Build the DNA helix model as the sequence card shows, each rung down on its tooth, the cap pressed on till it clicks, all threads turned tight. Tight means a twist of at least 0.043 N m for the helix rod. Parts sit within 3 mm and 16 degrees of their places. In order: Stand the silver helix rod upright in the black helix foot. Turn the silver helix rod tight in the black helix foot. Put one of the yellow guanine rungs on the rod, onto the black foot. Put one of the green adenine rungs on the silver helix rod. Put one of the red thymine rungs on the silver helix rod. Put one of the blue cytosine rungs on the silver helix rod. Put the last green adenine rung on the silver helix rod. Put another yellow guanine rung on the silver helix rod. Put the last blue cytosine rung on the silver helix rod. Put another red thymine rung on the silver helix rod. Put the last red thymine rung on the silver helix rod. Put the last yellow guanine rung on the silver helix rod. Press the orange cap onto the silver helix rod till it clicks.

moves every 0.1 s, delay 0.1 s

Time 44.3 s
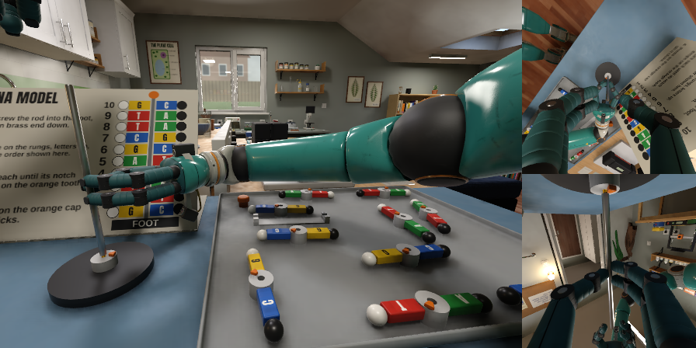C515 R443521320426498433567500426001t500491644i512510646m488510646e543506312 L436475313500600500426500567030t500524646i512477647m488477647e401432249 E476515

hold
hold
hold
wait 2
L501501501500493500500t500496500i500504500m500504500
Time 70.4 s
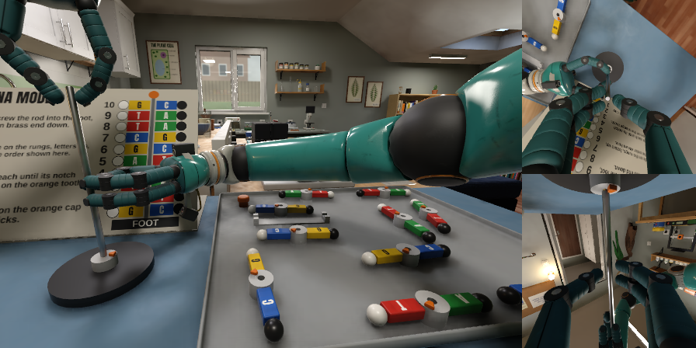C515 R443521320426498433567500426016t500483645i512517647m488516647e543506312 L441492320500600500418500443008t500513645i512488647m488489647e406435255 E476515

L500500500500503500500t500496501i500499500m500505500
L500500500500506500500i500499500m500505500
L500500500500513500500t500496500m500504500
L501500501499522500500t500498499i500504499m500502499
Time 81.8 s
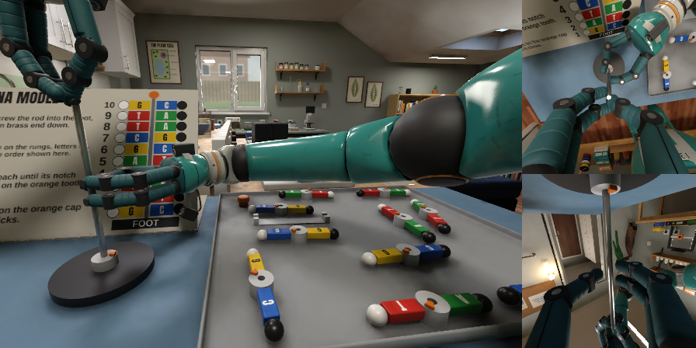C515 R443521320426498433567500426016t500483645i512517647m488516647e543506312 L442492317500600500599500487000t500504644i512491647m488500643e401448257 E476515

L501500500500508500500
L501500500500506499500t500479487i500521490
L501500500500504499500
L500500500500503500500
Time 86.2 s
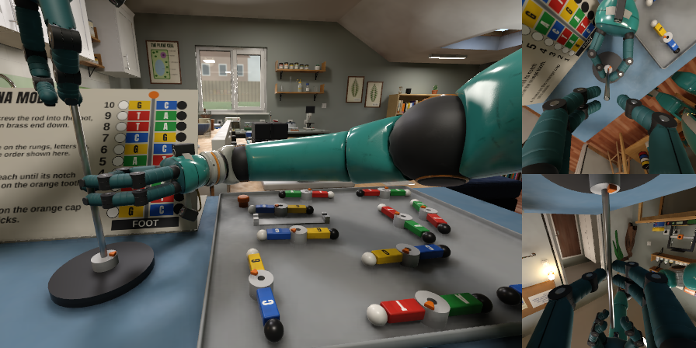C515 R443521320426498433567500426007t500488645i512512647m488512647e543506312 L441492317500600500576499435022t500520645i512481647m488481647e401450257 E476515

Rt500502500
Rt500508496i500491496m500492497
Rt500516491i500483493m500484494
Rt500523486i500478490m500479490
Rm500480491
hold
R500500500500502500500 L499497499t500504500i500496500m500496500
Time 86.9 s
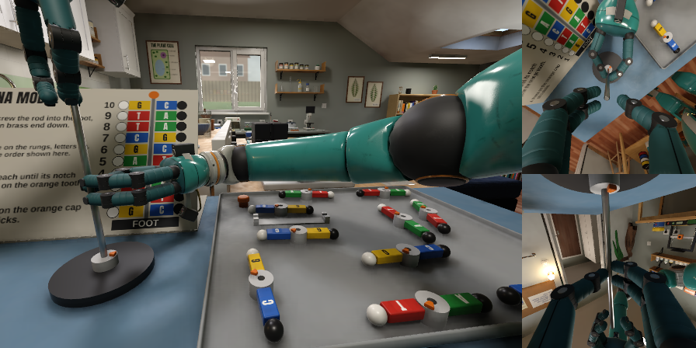C515 R443521319426498433567500426002t500491644i512510646m488510646e543506312 L441492317500600500576499435022t500520645i512481647m488481647e401450257 E476515

R501500500500505500500 L499492499
R501500500500508500500 L494484495i500497500e497488494
R501501499500510500500 L485478489e491479486
R501501499500510500500 L472477481e481479477
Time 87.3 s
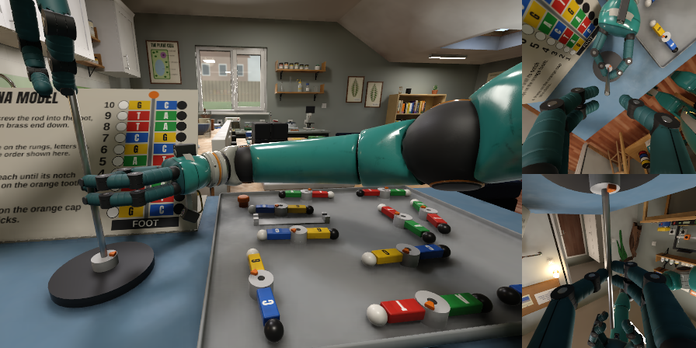C515 R443521319422498438562500422002t500491644i512510646m488510646e548508312 L440489316500600500576500435029t500524645i512477647m488478647e401447256 E476515

R501501499500509500500 L460480472e471487469
R500501499500509500500 L453486467e466496464
R500501499500510500500 L449490464e465499458
R501501499500510500500 L448495464e468499455
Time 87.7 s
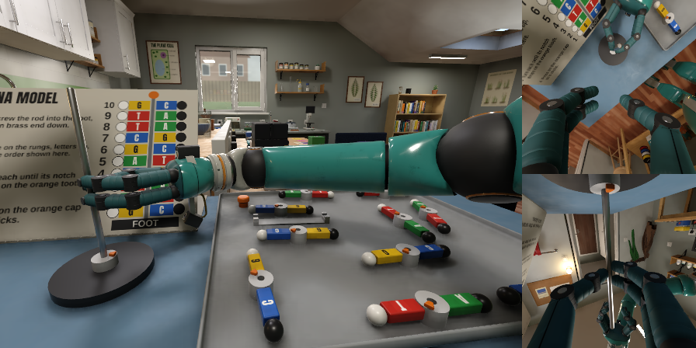C515 R443521319414498449551500414002t500491644i512510646m488510646e557511311 L425480305500600500576500435030t500524645i512477647m488477647e389441243 E476515

R501501499500509500500 L449497464
R500501499500509500500 L449500464
R500501499500509500500 L450501465
R500501499500510500500 L454501468
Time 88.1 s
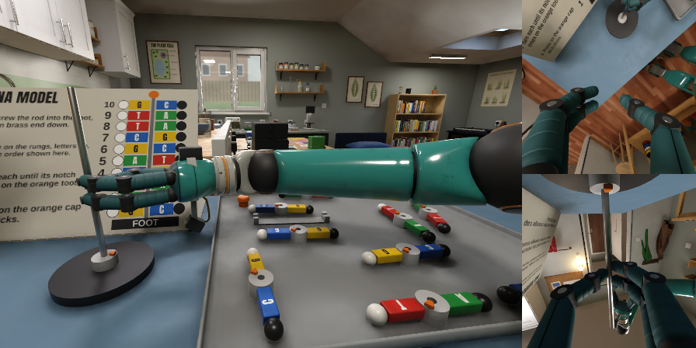C515 R443520319407498462538500407002t500491644i512510646m488510646e565513309 L403478289500600500576500435030t500524645i512477647m488477647e377442223 E476515

R500501499500510500500 L461502472
R500501500500507500500 L471502479
L481502487
R500501501500501500500 L489501494
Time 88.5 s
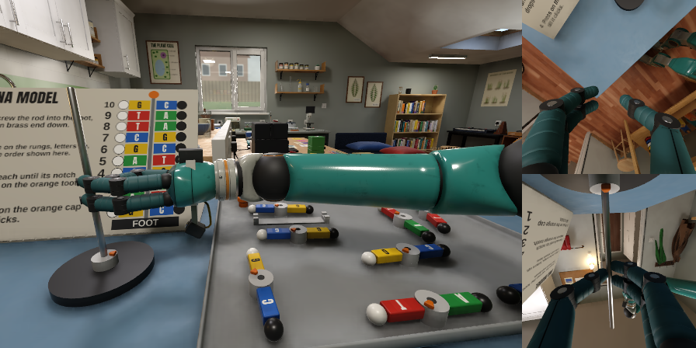C515 R443520319403498474526500403002t500491645i512510646m488509646e570515307 L386479277500600500576500435030t500524645i512477647m488477647e371444208 E476515

hold
hold
hold
hold
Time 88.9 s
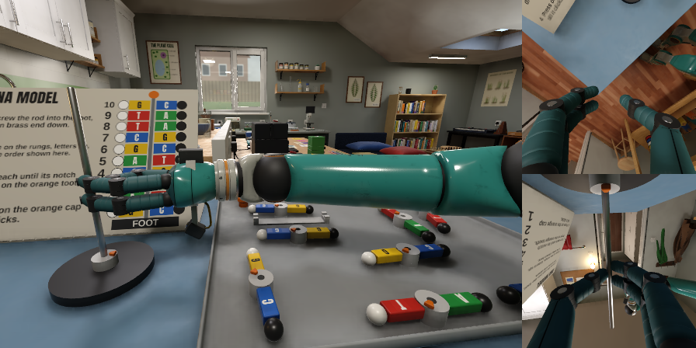C515 R443520319403498475525500403002t500491644i512510646m488510646e570515307 L383479275500600500576500435030t500524645i512477647m488477647e371444206 E476515

Rt500517491i500485493m500485493
R499500501t500506497i500495498m500495498
R499499501t500499500i500501500m500501500
Rt500498500i500502500m500502500
R499498500t500497500i500503500m500503500
R500498500t500496500i500503500m500503500
R505499501t500489501i500511500m500512500
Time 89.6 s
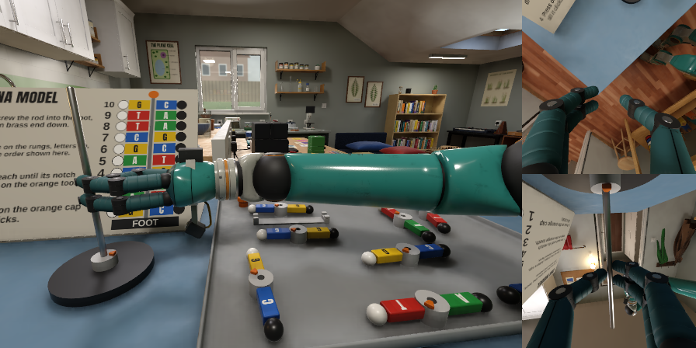C515 R443520319403498475525500403007t500488645i512513647m488513647e570515307 L383479275500600500576500435030t500524645i512477647m488477647e371444206 E476515

R513500502500500499500i500510500m500510500
R525499503502500495500t500492500
R535496503505499490500t500496500i500503500
R539490498511497479500
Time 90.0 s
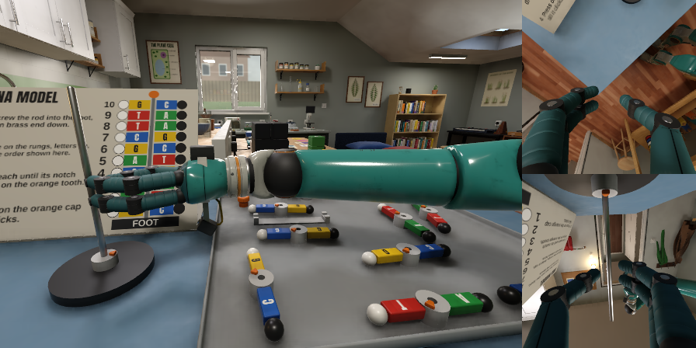C515 R449520320403501475525500403027t500478646i512522647m488522647e576512308 L383479275500600500576500435030t500524645i512477647m488477647e371444206 E476515

R538485493517495471500e530410520
R535483494524492471500e518416512
R531488495528487474500
R528491496527483477500
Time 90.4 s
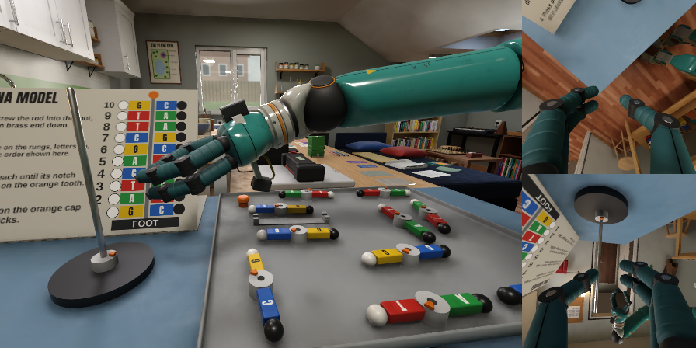C515 R465516318412541474534514407029t500476645i512523647m488523647e588480314 L383479275500600500576500435030t500524645i512477647m488477647e371444205 E476515

R526492497525481478500
R524495498522480478500
R522496499520479478500
R520499499517476477500
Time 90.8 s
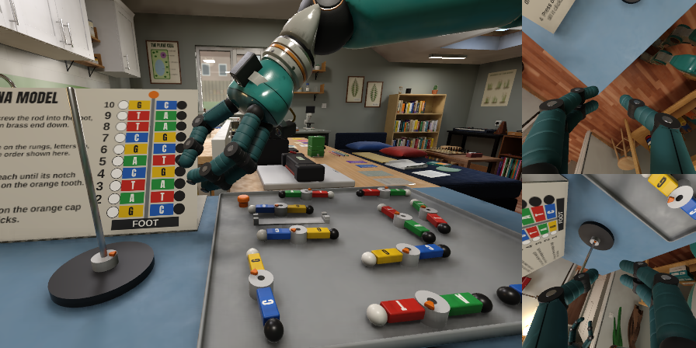C515 R477514317438575477563531429029t500476646i512523647m488523647e587462315 L383480275500600500576500435030t500524645i512477647m488477647e371444206 E476515

R518502499515474476500
R517506500513471476500e465486509
R516512501511468477500e463490508
R513523502509465482500
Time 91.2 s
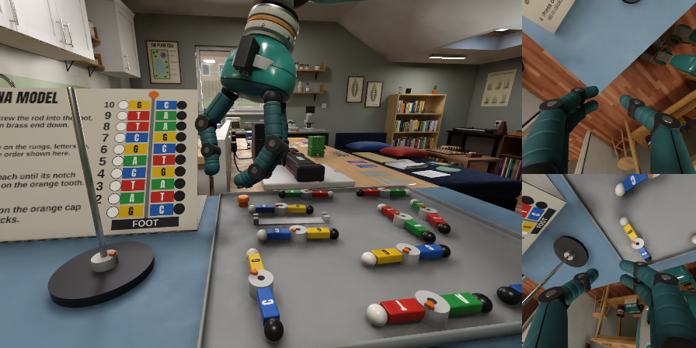C515 R487515317476595481592517466030t500476646i512523647m488523647e576455318 L383480275500600500576500435030t500524645i512477647m488477647e371444206 E476515

R510533502506464489500
R507541502503472494500
R504539502501484498500
R502529500500493500500
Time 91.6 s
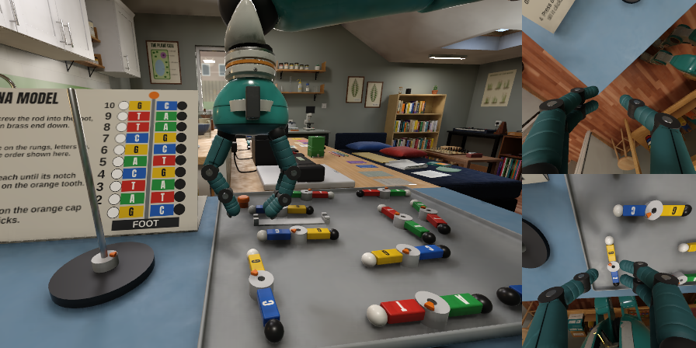C515 R492528318502599486599500514030t500476646i512523647m488523647e566459321 L383480275500600500576500435030t500524645i512477647m488477647e371444206 E476515

R500518499
R499508500
R500503500500500500500
hold
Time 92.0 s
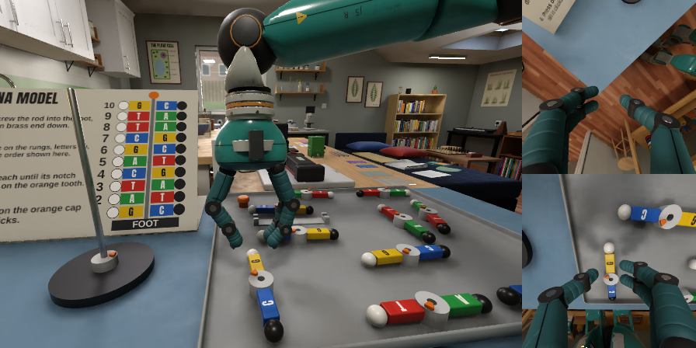C515 R492537318502599486598500520030t500476646i512523647m488523647e565464321 L383480275500600500576500435030t500524645i512477647m488477647e371444205 E476515

hold
R500504500t500502500i500498500m500499500
R501509499t500506498i500495499m500496499
R501516498t500502500i500498500m500498500 L500500500
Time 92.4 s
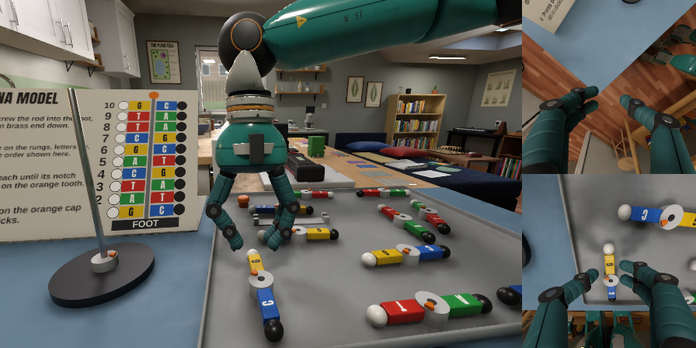C515 R493539318503599486598500520028t500477645i512522647m488523647e565464321 L383480275500600500576500435030t500524645i512477647m488477647e371444205 E476515

R501520498t500506499i500495499m500495499
R501518499501499500500t500498501i500501500m500499500
R500512500
R500505500500500500500t500497501
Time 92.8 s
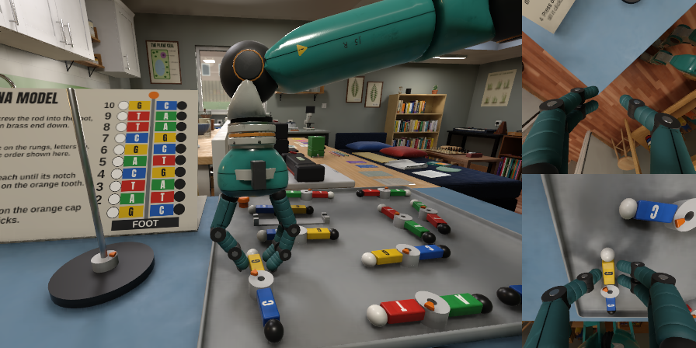C515 R493546317503599487598500521021t500481645i512519646m488519646e564468321 L383480275500600500576500435030t500524645i512477647m488477647e371444205 E476515

R500502500
hold
hold
Rt500505500i500496501m500497501
Rm500496501
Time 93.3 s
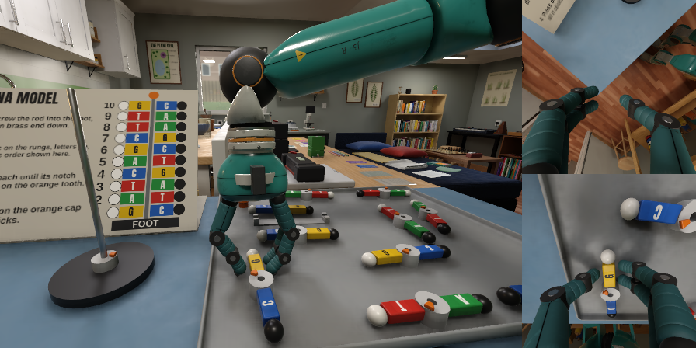C515 R493547318503599486598500521024t500478646i512521646m488520646e564469322 L383480275500600500576500435030t500524645i512477647m488477647e371444205 E476515

Rt500506500i500495500m500496500
Rt500506500i500494500m500494500
Rt500506500i500494500m500494500
Rt500501499i500499499m500499499
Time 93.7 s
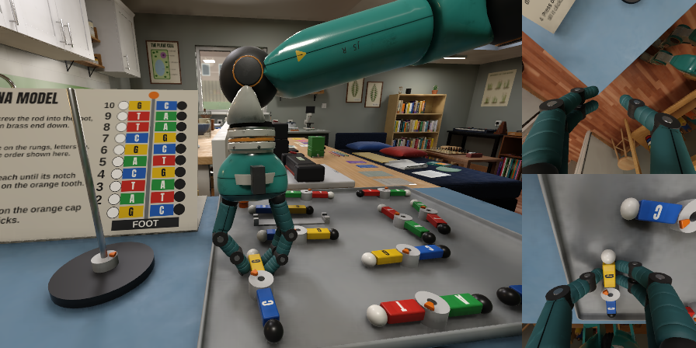C515 R493547318503599487598500521014t500484646i512516647m488516647e564469322 L383480275500600500576500435030t500524645i512477647m488477647e371444205 E476515

Rt500510495i500492496m500492496
Rt500520490i500485493m500485493
R500499500t500526486i500480491m500481491
R500494500i500481492e499493500
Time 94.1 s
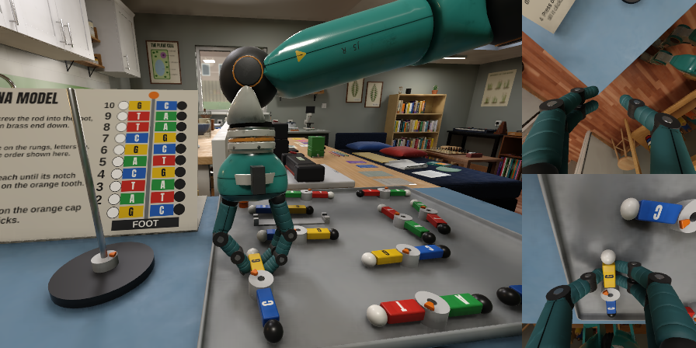C515 R493547318503599486598500521011t500486645i512515646m488515646e564469322 L383480275500600500576500435030t500524645i512477647m488477647e371444205 E476515

R500487500500501500500t500524488m500481492
R498475500500503500500t500523488
R497464500500505500500
R493451499500511500500
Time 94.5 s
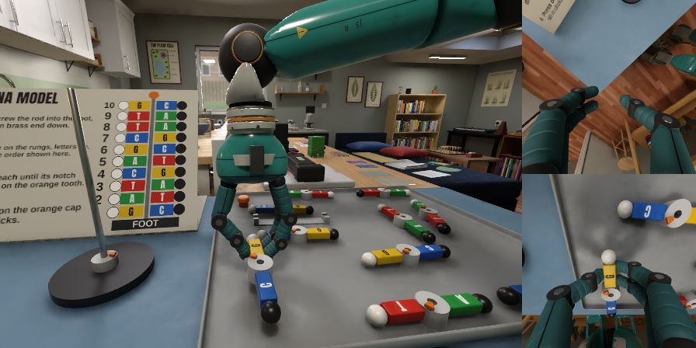C515 R492539318502599487598500518011t500487645i512515646m488515646e564465321 L383480275500600500576500435030t500524645i512477647m488477647e371444205 E476515

R490444498500518500500
R485441498500526500500
R482441498500532500500e492468495
R479442497500537500500e489467494
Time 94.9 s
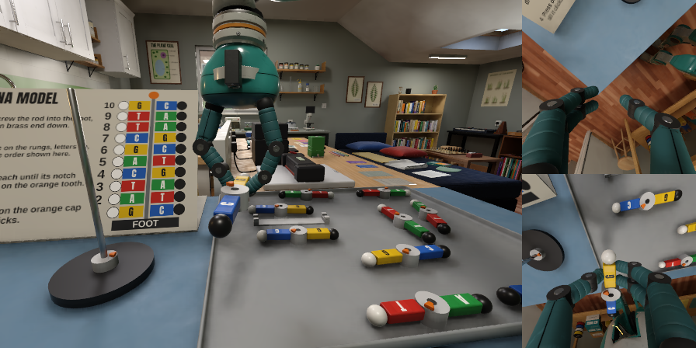C515 R487515317498599487599500486011t500487645i512515646m488515646e564454320 L383480275500600500576500435030t500524645i512477647m488477647e371444205 E476515

R478447497500541500500e488470493
R476452497499542500500e485471492
R475456497499542501500e485472491
R474462496500542501500
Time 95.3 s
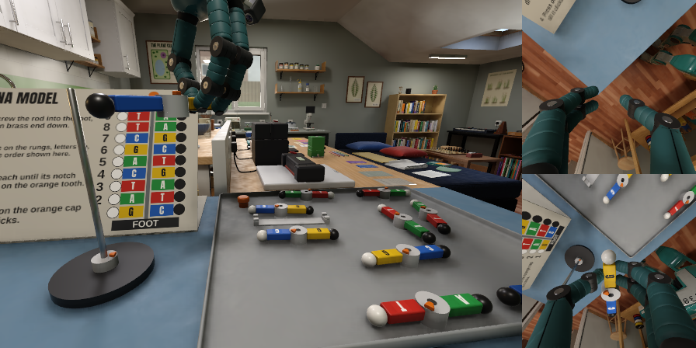C515 R478493315491599490574500433011t500487645i512515646m488515646e559440317 L383480275500600500576500435030t500524645i512477647m488477647e371444205 E476515

R473467496500541500500
R474482497500535500500
R475497497500528500500
R482507498500516501500
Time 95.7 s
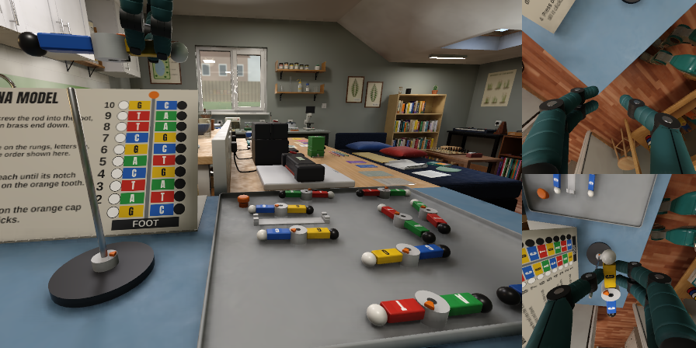C515 R466482314487599496528500404011t500487645i512515646m488515646e550431313 L383480275500600500576500435030t500524645i512477647m488477647e371444206 E476515

R490510499500506501500
R497507500500502500500
hold
hold
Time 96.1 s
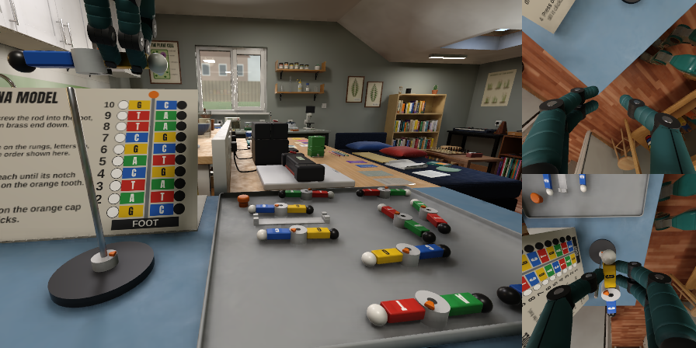C515 R462485313487599498517500402011t500487645i512515646m488515646e545431313 L383480275500600500576500435030t500524645i512477647m488477647e371444206 E476515

hold
R492500505499499501500
R483501509
R478502512498499500500
R477501513498499500500
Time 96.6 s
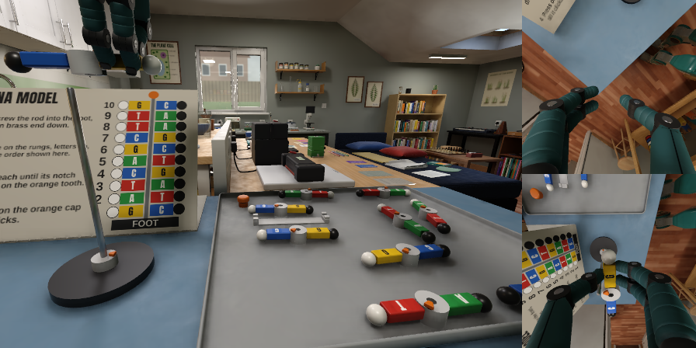C515 R459485315486599497518499402011t500487645i512515646m488515646e542432313 L383479275500600500576500435030t500524645i512477647m488477647e371444206 E476515

R482500510
R488501506499500500500
R494503503
R498506501
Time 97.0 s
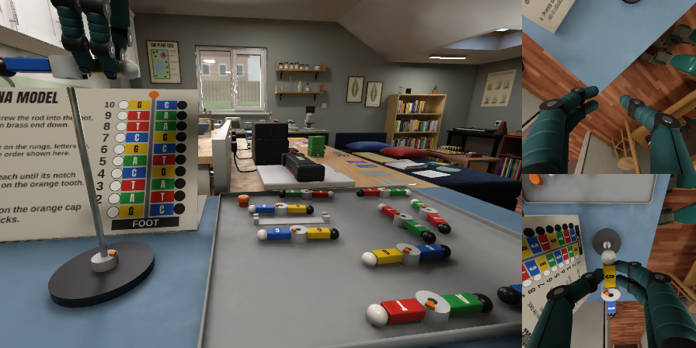C515 R451485319487599494519496402011t500487645i512515646m488515646e533435312 L383479275500600500576500435030t500524645i512477647m488477647e371444206 E476515

R500509500
R500511500
R500508500
hold
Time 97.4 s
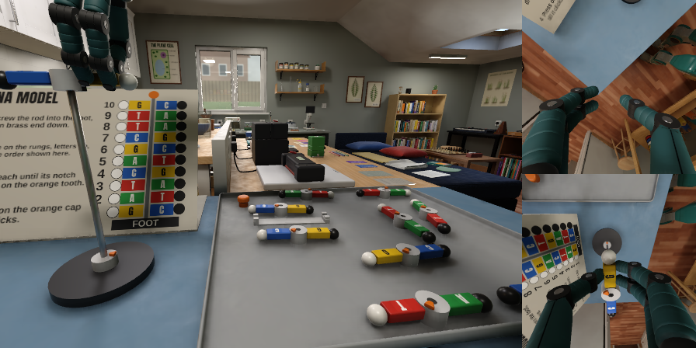C515 R451489319487599494519496402011t500487645i512515646m488515646e533436313 L383480275500600500576500435030t500524645i512477647m488477647e371444206 E476515

hold
hold
R501502500
R500506500
R500514500
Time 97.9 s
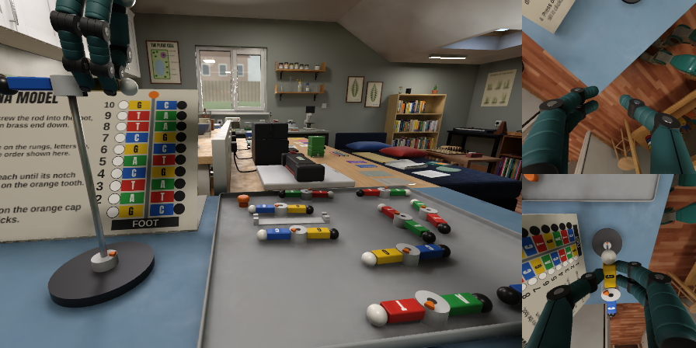C515 R451490319486599494519496402011t500487645i512515646m488515646e533437313 L383480275500600500576500435030t500524645i512477647m488477647e371444206 E476515

R500524500
R500534501
R500543500
R500550500
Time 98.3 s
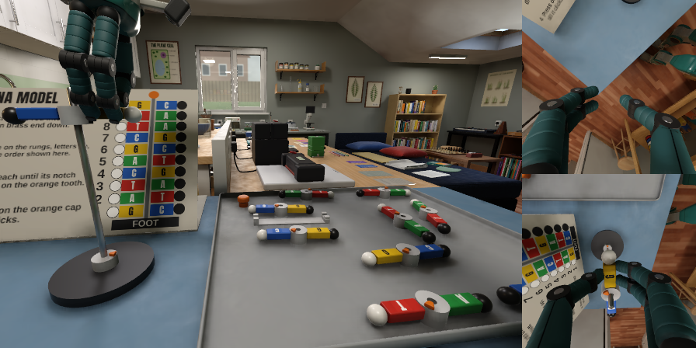C515 R451499320487599494519496402011t500487645i512515646m488515646e533441315 L383480275500600500576500435030t500524645i512477647m488477647e371444206 E476515

R500554500
R500554500
R501552500
R501545500
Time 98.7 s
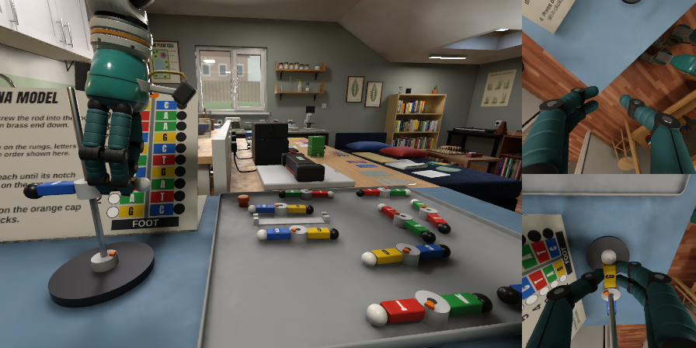C515 R451522320487599493519496402011t500487645i512515646m488515646e533452317 L383480275500600500576500435030t500524645i512477647m488477647e371444206 E476515

R501538500500499500500
R500528500
R500518500
R501509500
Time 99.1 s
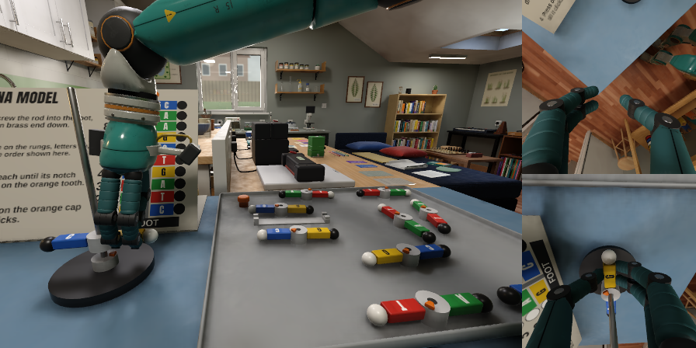C515 R451539320487599493519496402011t500487645i512515646m488515646e531461318 L383480275500600500576500435030t500524645i512477647m488477647e371444206 E476515

hold
hold
hold
Rt500512495i500490497m500490497
Rt500501500i500499500m500499500
